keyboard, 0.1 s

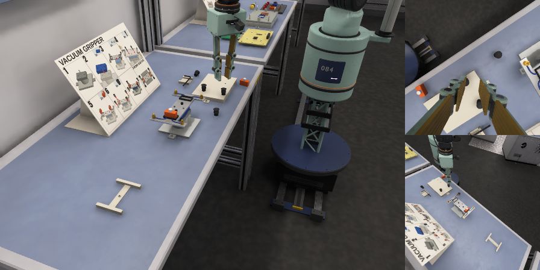R 81 555 1171, -2 100 -2, -88 -3 -47, 33. Base. Camera 682, 0 59 81, 100 0 0

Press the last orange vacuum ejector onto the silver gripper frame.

> d15 f5 w21 q4 x1
